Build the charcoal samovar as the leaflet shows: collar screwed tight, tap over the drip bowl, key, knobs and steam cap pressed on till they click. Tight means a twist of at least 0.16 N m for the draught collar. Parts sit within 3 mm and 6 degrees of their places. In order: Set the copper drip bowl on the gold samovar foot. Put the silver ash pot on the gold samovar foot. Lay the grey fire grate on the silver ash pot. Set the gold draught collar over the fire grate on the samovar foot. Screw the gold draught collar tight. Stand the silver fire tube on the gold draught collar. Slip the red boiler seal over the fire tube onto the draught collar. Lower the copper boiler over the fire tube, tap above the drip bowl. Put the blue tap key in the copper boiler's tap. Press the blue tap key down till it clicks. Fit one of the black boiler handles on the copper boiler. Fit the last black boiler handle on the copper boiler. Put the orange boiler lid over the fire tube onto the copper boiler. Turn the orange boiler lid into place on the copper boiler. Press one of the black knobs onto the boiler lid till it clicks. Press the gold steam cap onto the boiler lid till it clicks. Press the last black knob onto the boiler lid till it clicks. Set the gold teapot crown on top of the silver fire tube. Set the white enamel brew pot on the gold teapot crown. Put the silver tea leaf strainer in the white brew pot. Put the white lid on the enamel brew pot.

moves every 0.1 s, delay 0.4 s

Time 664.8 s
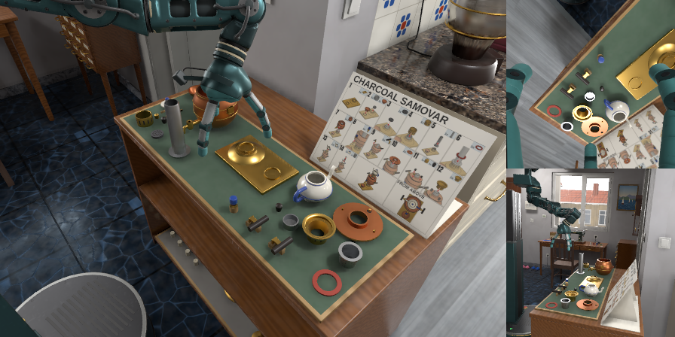C542 R486617409500600500558500581148t500416653i573542653m427542653e431550416

hold
R501502505500494500500t500506500i495497500m505497500
R502505512500484501500t500512500i490494500m510494500
R501507524500471501500t500511500i490494500m510494500
R499509534500460501500t500509500i491495500m509495500
R493510540500456501500t500506500i491495500m509495500
R488506540500457500500t500505500i491495500m509495500
R483504538501459499500t500505500i491495500m509495500
R479503540501457499500t500507500i491495500m509495500
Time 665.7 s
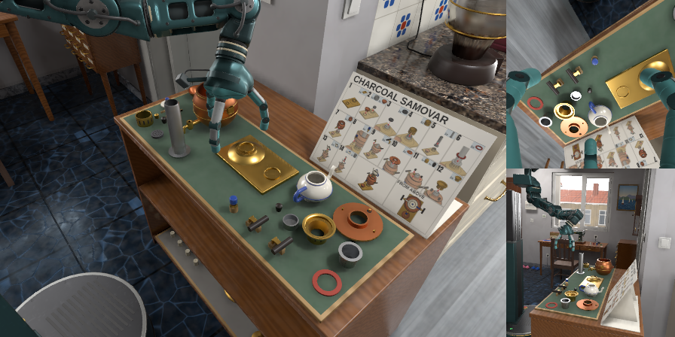C542 R486620416499600500530500595128t500427653i563536653m437536653e429556419

R476503544501453499500t500508500i492495500m508495500
R474503548501450499500t500508500i496498500m504498500
R474502548500450499500t500508500i497498500m503498500
R476502544500454500500t500499500i497498500m503498500
R479502537500460500500t500509499i482489497m519489497
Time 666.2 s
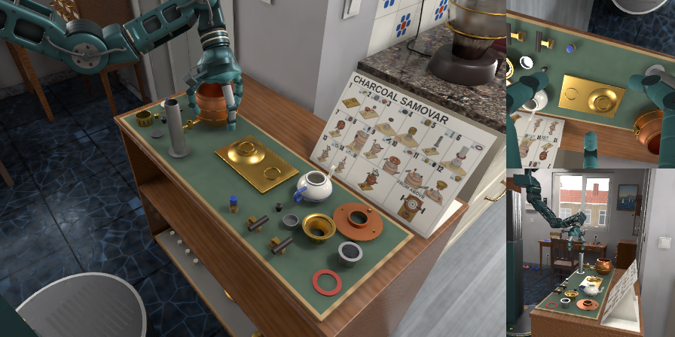C542 R479623438499600500451500587102t500437653i550529653m450529653e413580429

R485501527501471500500t500500499i499500500m501500500
R491501517501482500500t500504500
R496500508501491500500
hold
R500500500
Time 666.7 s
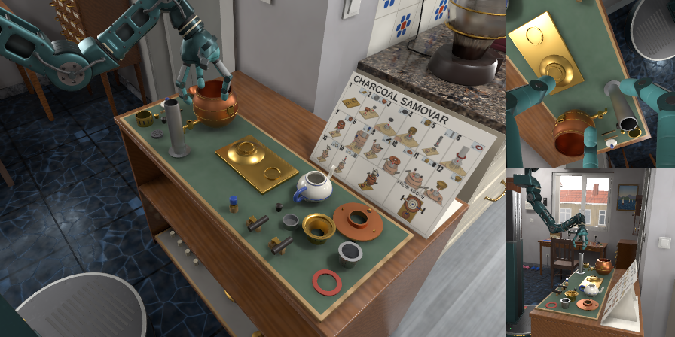C542 R466624461500600499403501522077t500447653i538522652m462522652e398593434

R500500500500500501500
R500500500
hold
hold
B507500500
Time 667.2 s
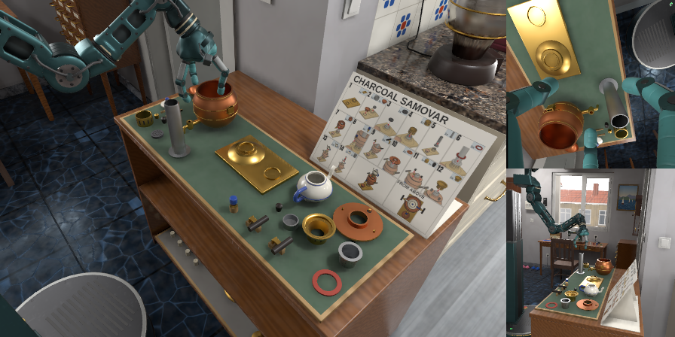C542 R464624465500600500401500511087t500448653i545526653m455526653e396594435

B521500500
B537500500
B548500500
B555500500
B557500501
B553500501
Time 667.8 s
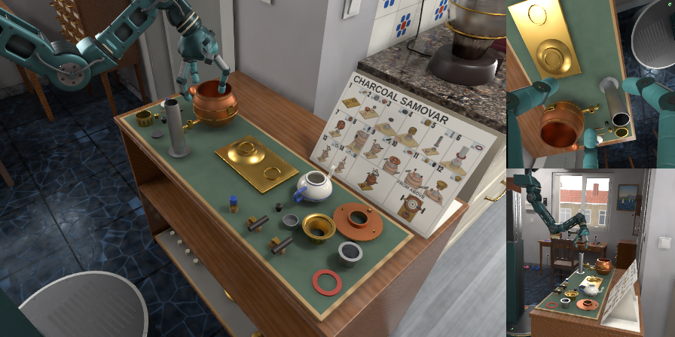C542 R466623466500600500401500510087t500448653i545526653m455526653e398594438

B545500500
B531500500
B516500500
B504500493
B499500478
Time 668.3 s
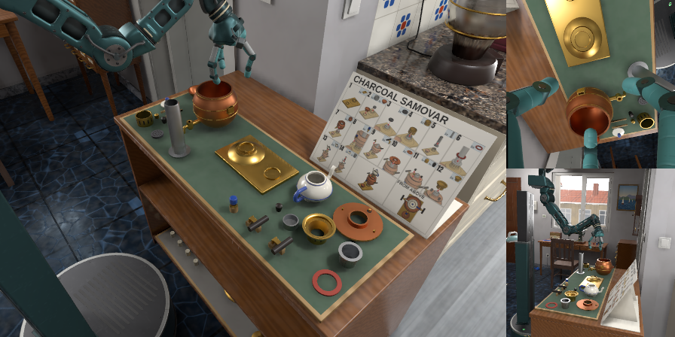C542 R483624491499600500401500510087t500448653i545526653m455526653e414594461

R499498496 B499500460
B500500446
B500500439
R502502501 B500500440
B500500450
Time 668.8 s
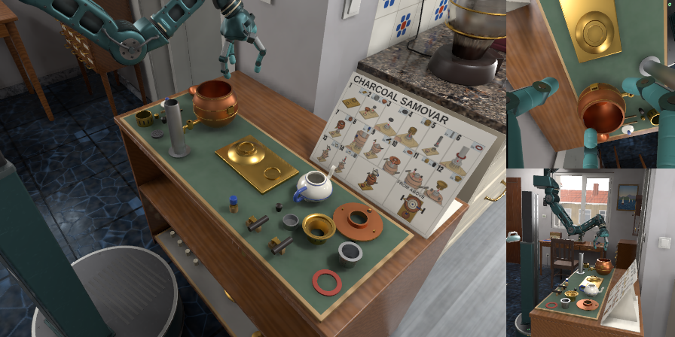C542 R489624495500600500401500513087t500448653i545526653m455526653e421594466

B500500465
R498498500 B500500484
R499499502
hold
hold
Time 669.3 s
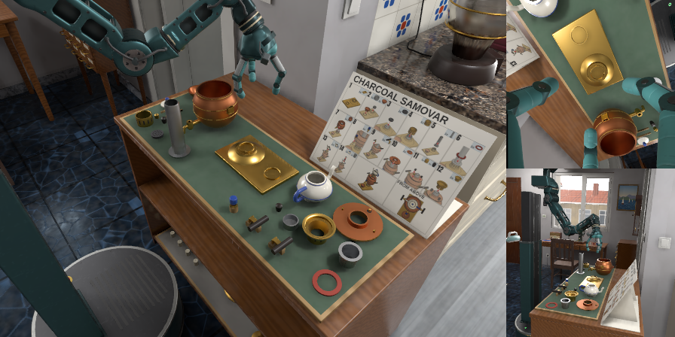C542 R502624466499600500406500533087t500448653i545526653m455526653e428594453

hold
hold
hold
R500501500
R500505501e500505500
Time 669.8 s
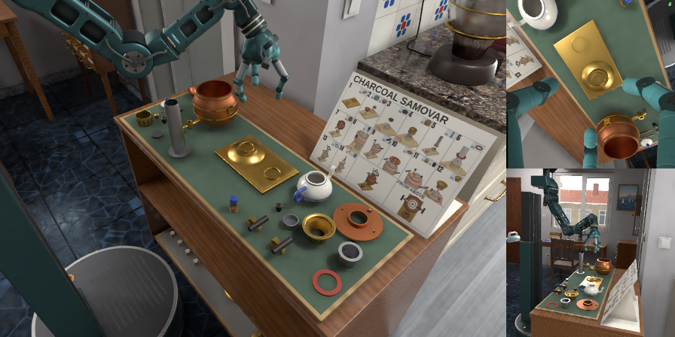C542 R503624463500600500406500535087t500448653i545526653m455526653e429594451

R500511501e500511500
R500516500e500517500
R500521499e500521500
R500526499e499523499
R500526500e499523500
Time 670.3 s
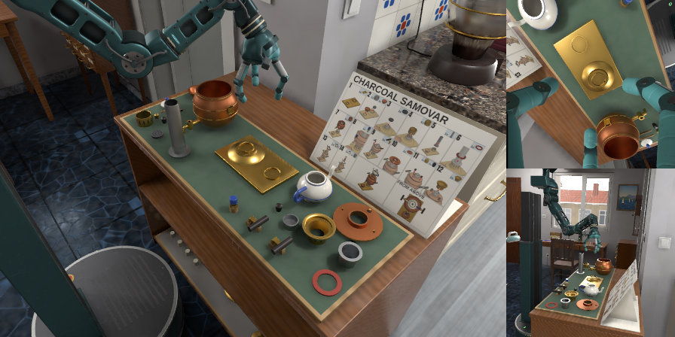C542 R503625463500600500406500535087t500448653i545526653m455526653e429594451

R500524501e499522500
R500522501e499521500
R500519500e500520500
R500519500e500521500
R500520500e500521500
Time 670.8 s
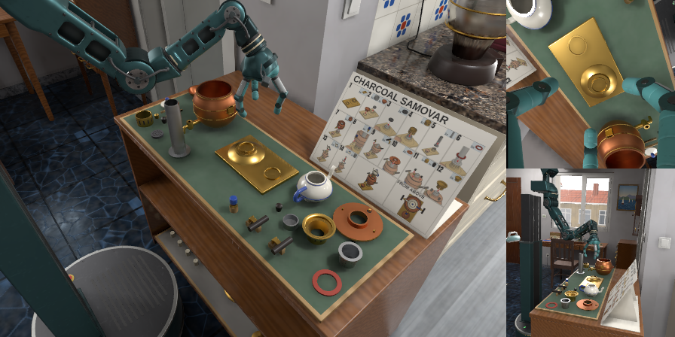C542 R503637462500600500406500535087t500448653i545526653m455526653e429605451

R500521500e500521500
R500521500e500521500
R500521500e500521500
R500520500e500521500
R500521500e500521500
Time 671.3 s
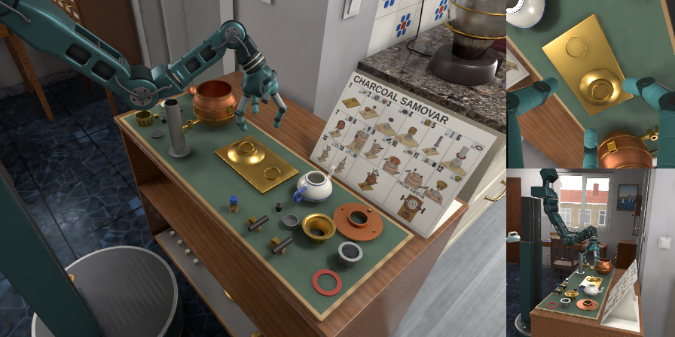C542 R503648463500600500406500535087t500448653i545526653m455526653e429617451

R500520500e500521500
R499520500e500521500
R500519500e500521500
R500517500e501520500
R500511500e502515500
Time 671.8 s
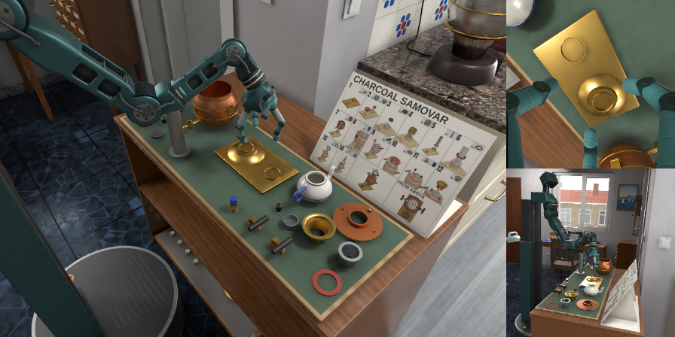C542 R503659463500600500406500535087t500448653i545526653m455526653e429628451

R500505500
R500501500
hold
hold
hold
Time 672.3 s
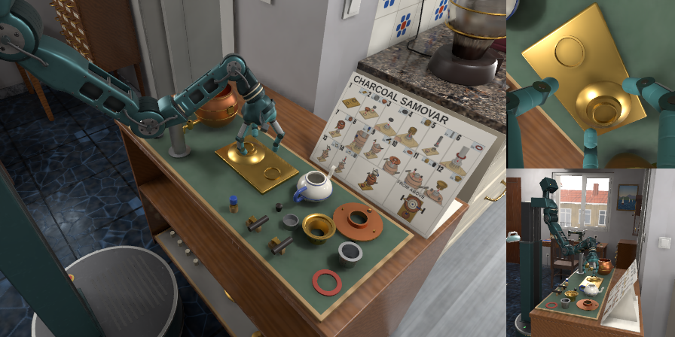C542 R503669463500600500406500535087t500448653i545526653m455526653e429638451

R493496508500498500500
R486490517501495500500
R477483528501492501500
R470479536501489501500
R466478541502488501500
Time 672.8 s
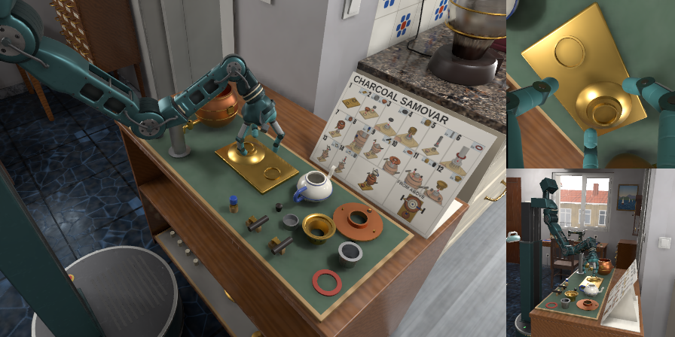C542 R503669463500600500406500535087t500448653i545526653m455526653e429639451

R465479543502488500500
R465481545502488499500
R464484546502488499500
R464487547501489499500
R466489549500490498500
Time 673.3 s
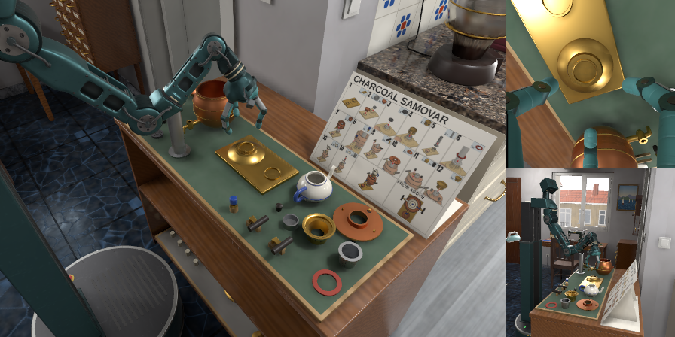C542 R488659480499600502402499518087t500448653i545526653m455526653e425640458

R468492551499490499500
R468494551498491500500
R470497552498491500500
R471500553498491500500
R472505553498491501500
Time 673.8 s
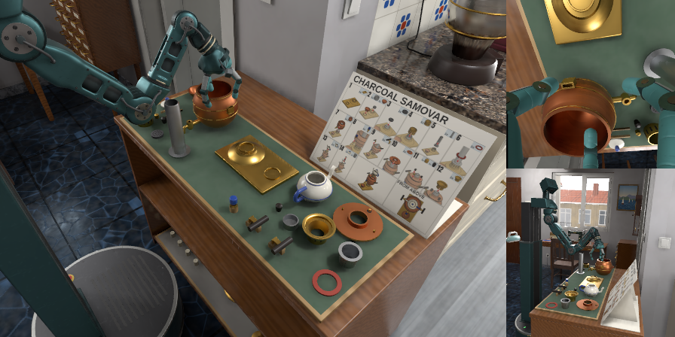C542 R470651506503600504400503497087t500448653i545526653m455526653e417640470

R474511553499490501500
R477519552500490501500
R480525550500489501500
R485532547501488500500
R489537543502488500500
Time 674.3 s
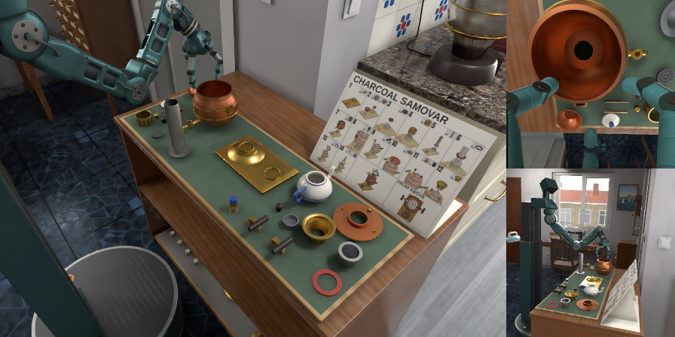C542 R454651534502600499402501480087t500448653i545526653m455526653e409634485

R493537536502488501500
R497532530502490501500
R500524521502493500500
R500515513502495500500
R500507506
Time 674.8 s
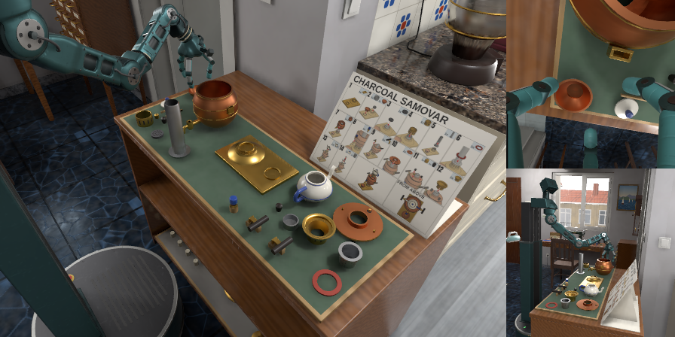C542 R445667560501600498408500460087t500448653i545526653m455526653e403628495

hold
hold
R501501499
hold
hold
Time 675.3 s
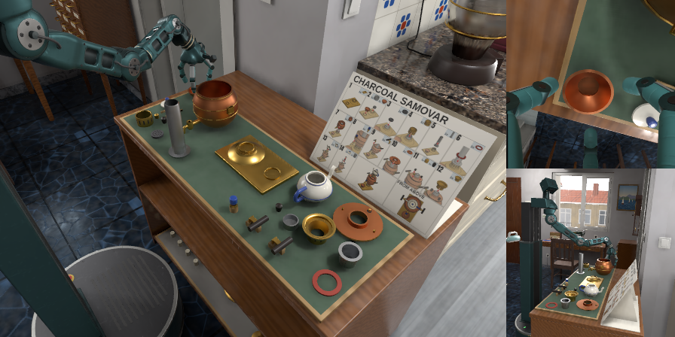C542 R444676568500600500413500451087t500448653i545526653m455526653e403623499

R501500500
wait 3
R501508502
R501516503
R500517502
R500513501
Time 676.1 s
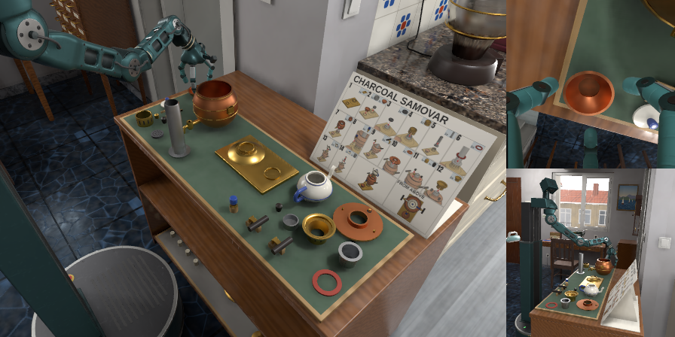C542 R444677568500600500413500451087t500448653i545526653m455526653e403624498

hold
R500501500
R500500500
hold
Rt500503500i498499500m502499500
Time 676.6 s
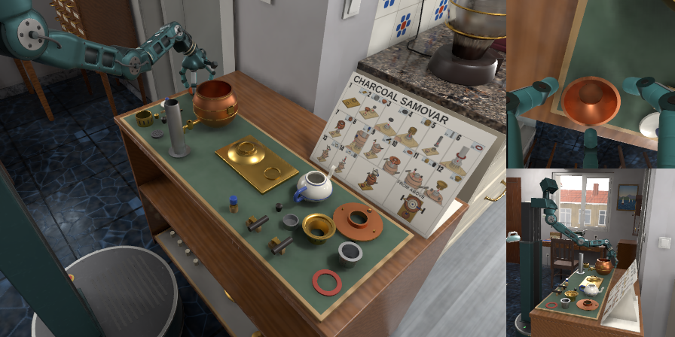C542 R444683569500600500413500451087t500448653i545526653m455526653e403623499

Rt500505500i496498500m504498500
hold
Rt500505500i496498500m504498500
Rt500505500i496497500m504497500
Rt500505500i495497500m505497500
Rt500505500i495497500m505497500
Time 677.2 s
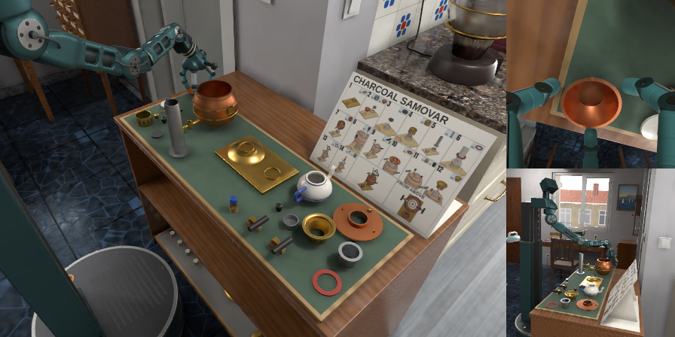C542 R445683569500600500413500451082t500451653i543525653m457525653e403623499

Rt500506500i495497500m501500500
Rt500502499i497498499m503498499
Rt500505498i493496498m508496498
R500498500t500507498i491495497m511494497
R500492500i491495498
R500485500m509495498
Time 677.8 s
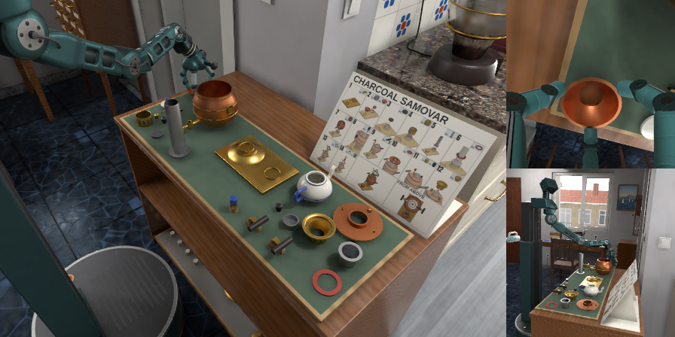C542 R445683569500600500413500451070t500458653i537522653m461522653e403623499

R500483500
R500485500
R500492500
R500497500499500500500
hold
hold
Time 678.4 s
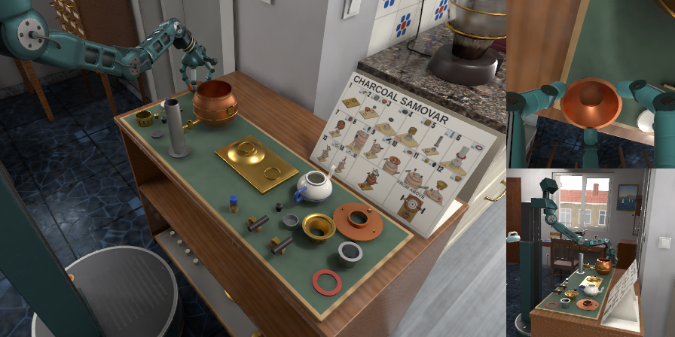C542 R445679569500600500413500451068t500458652i537521652m463522652e403623499

R509492496500504500500
R520483492500508500500
R533473488500513500500
R541468485499517500500
R546464481499519500500
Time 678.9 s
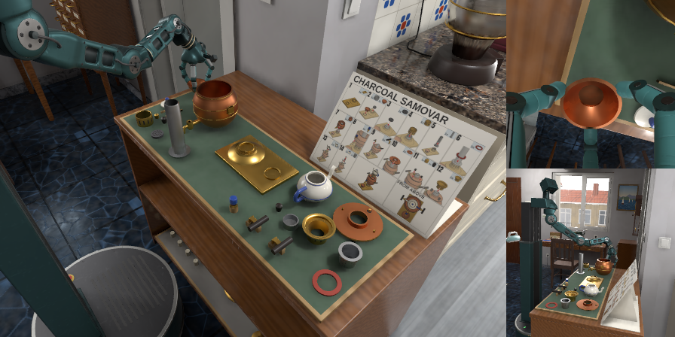C542 R445676569500600500413500451068t500458652i537521652m463522652e403622500

R547465478499520500500
R548470473500520499500
R548475468500519499500
R545482461500518499500
R542489455500518499500
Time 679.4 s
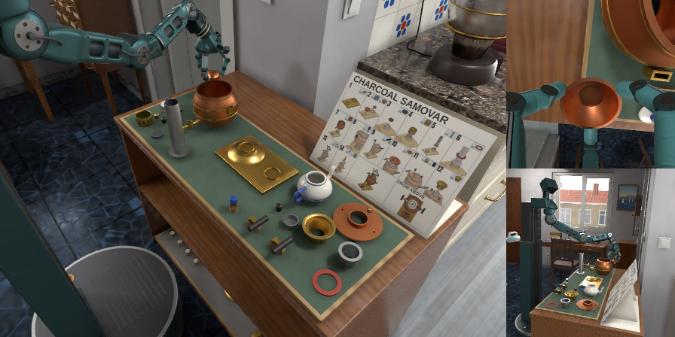C542 R462662562500600499403499474068t500458652i537521652m463522652e413613501

R536498448500518499500
R530504445500517500500
R525510442500516500500
R521513441500515500500
R517516440499514500500
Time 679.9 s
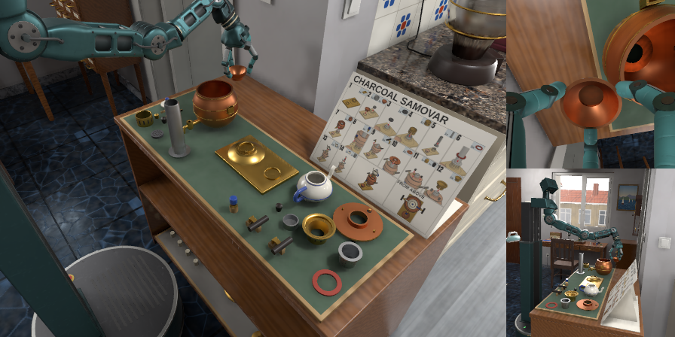C542 R487651543501600499400501510068t500458652i537521652m463522652e427605496

R516516441499514500500
R515517440499514501500
R514517440500514500500
R513518440500514500500
R513518440499514500500
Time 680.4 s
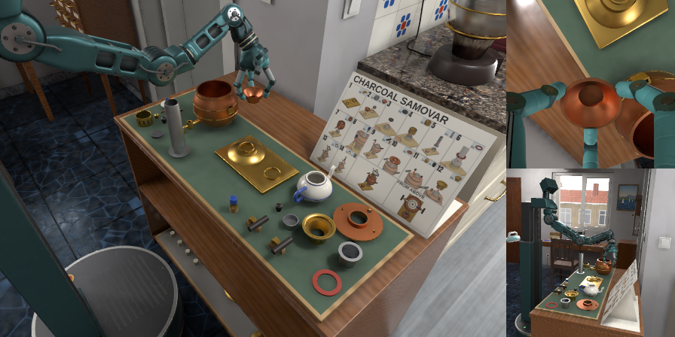C542 R500656512501600500408501538068t500458652i537521652m463522652e434618480

R514517440499514500500
R513517441499514500500
R511516447500513500500
R510514455500510500500
R507509467499507499500
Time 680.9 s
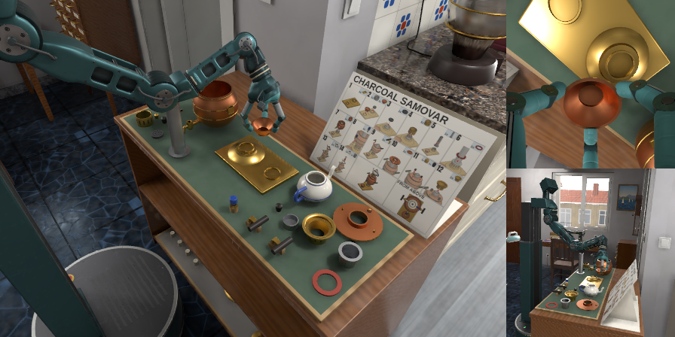C542 R508666479500600500421500561068t500458652i537521652m463522652e437627463

R504505479499505499500
R502502491
R501500498
hold
hold
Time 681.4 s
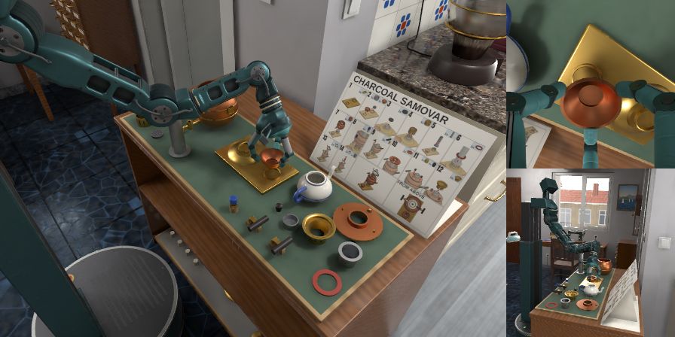C542 R513673453500600499436500576068t500458652i537521652m463522652e439629451

hold
hold
hold
R499500501
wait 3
R499505499
R499511499
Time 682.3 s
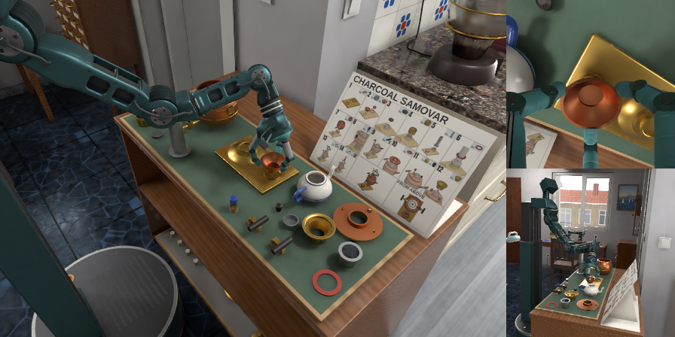C542 R514674451500600499437501578068t500458652i537521652m463522652e440629450

R499514499501500500500
R499512499
R500507500
hold
hold
hold
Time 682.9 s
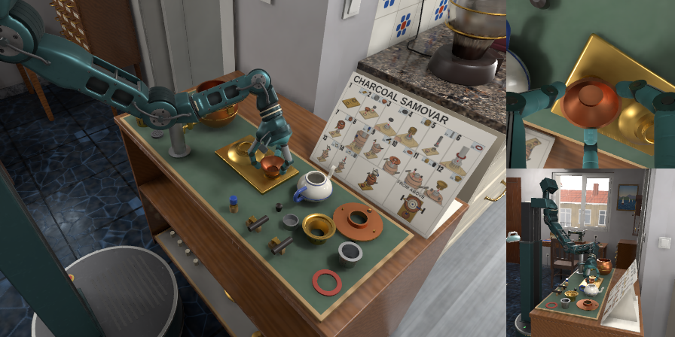C542 R513678451500600499437501578068t500458652i537521652m463522652e439630450

Rt500503499i496498499m504497499
Rt500501500i499500500m501500500
Rt500499500i501500500m499500500
Rt500498500i501501500m499501500
Rt500498500i502501500m498501500
Rt500497500i502501500m498501500
R500500500t500494500i505503500m495503500
hold
Rm497502500
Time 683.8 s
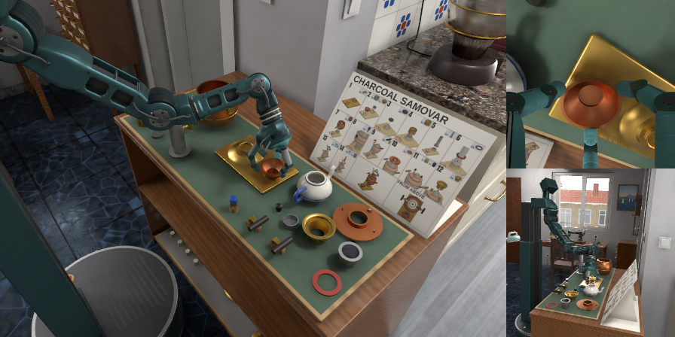C542 R514680451500600500437500578071t500457652i538522652m461523652e438630449

Rm499500500
R500495500500501500500t500499500
R500485499500502500500
R501480497500508499500
R503483495500519498500
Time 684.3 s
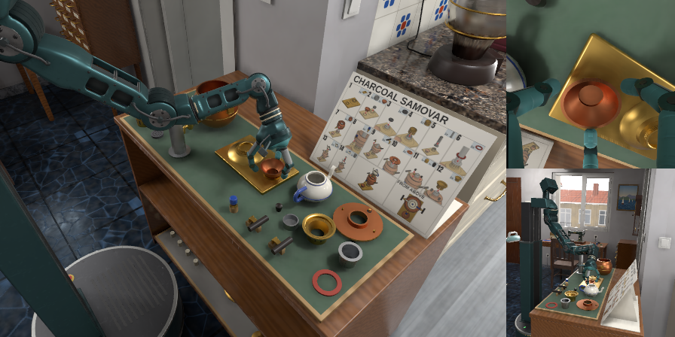C542 R514680451500600500437500578083t500450652i543525652m456525652e438630449

R506489492501530496500
R509493489502540494500
R511496487504546493500
R512497486505547491500
R512499486506547489500
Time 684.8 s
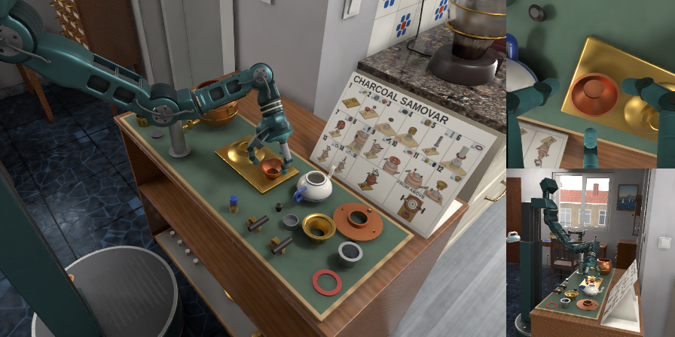C542 R514673449503600500454501589084t500450652i543525652m456525652e441628450

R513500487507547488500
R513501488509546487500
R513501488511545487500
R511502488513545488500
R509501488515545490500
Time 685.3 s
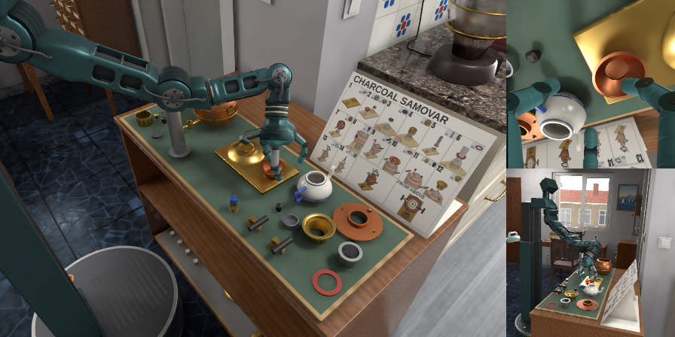C542 R521671442520598500536493593084t500450652i543525652m456525652e450615448

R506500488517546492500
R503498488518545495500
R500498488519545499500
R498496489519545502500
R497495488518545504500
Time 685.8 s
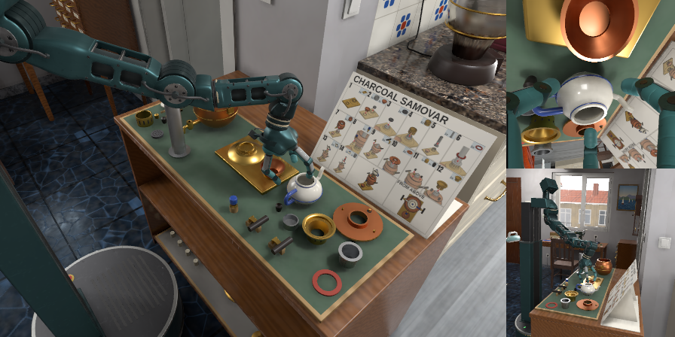C542 R527672436539592496588464531084t500450652i543525652m456525652e455607441

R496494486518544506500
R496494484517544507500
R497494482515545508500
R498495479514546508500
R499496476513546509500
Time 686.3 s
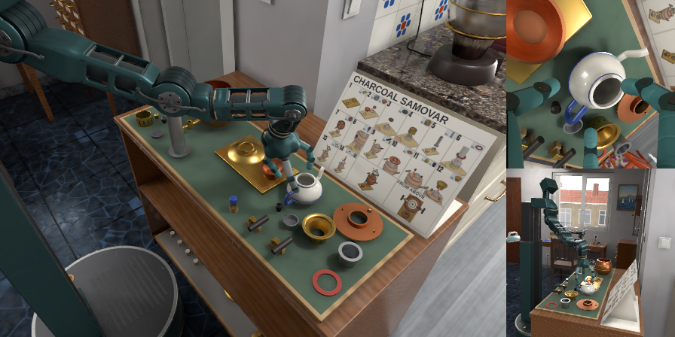C542 R527670429534594495577469444084t500450652i543525652m456525652e455606429

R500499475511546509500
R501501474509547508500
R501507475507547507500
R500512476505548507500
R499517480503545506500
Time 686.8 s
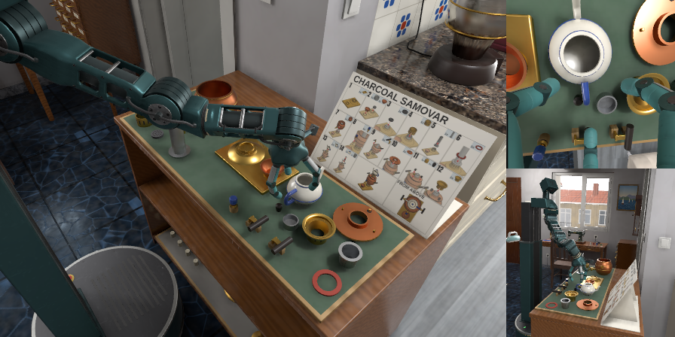C542 R525668419515599499508498400084t500450652i543525652m456525652e453606417

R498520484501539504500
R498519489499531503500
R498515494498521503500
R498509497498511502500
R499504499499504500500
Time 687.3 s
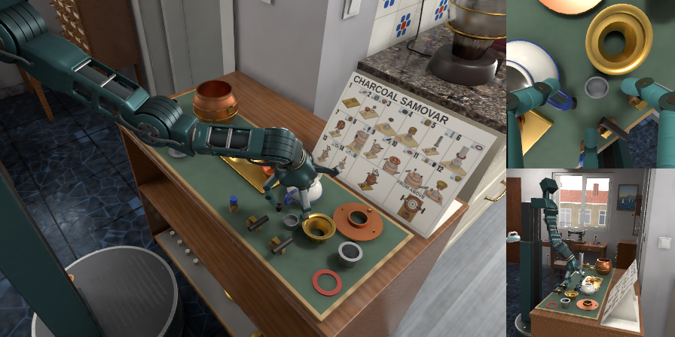C542 R525673406503600502430504429084t500450652i543525652m456525652e448614412

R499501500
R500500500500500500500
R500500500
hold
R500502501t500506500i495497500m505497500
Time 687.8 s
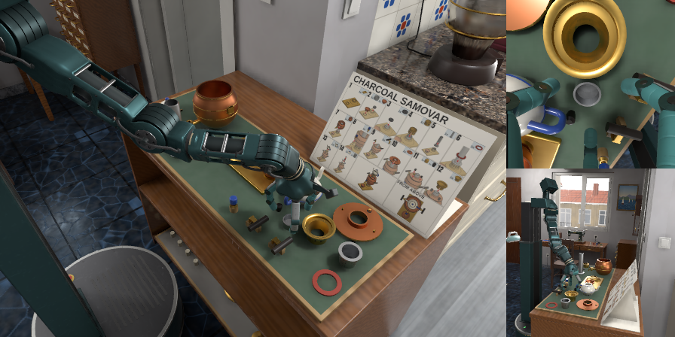C542 R524679404500600500413500451084t500450652i543525652m456525652e445620414

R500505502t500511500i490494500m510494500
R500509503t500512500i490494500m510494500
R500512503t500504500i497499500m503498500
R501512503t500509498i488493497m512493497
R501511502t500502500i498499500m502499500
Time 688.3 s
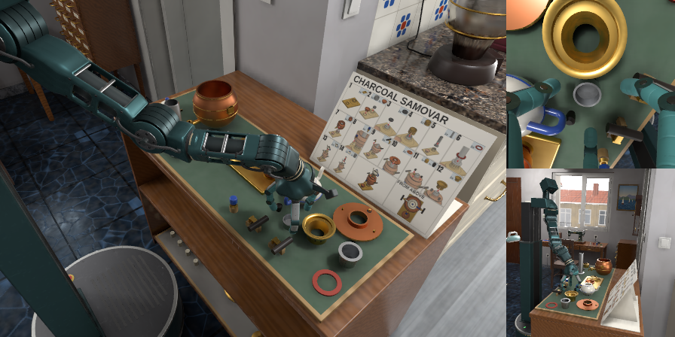C542 R524680404500600500413500451079t500453652i541524652m458524652e445620414

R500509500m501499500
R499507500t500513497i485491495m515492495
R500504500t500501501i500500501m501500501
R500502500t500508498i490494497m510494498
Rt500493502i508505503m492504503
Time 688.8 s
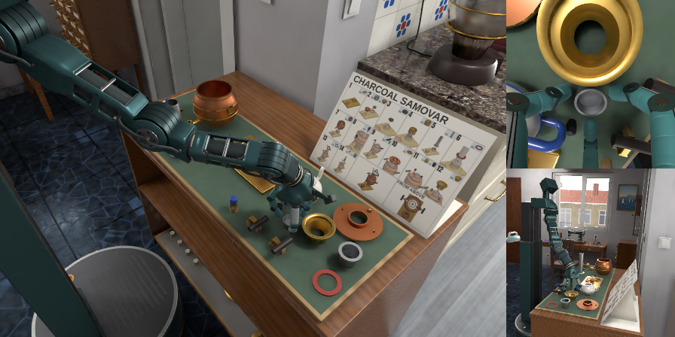C542 R524686405500600500413500451053t500464652i530517651m470517651e446619414

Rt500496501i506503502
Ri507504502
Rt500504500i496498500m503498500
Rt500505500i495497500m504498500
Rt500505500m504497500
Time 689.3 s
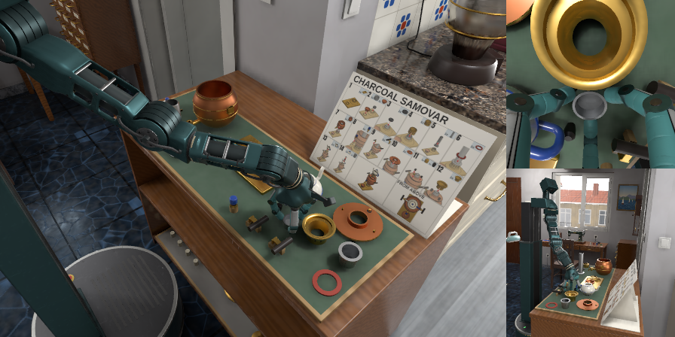C542 R524687405500600500413500451045t500468652i526515651m474515651e446618414

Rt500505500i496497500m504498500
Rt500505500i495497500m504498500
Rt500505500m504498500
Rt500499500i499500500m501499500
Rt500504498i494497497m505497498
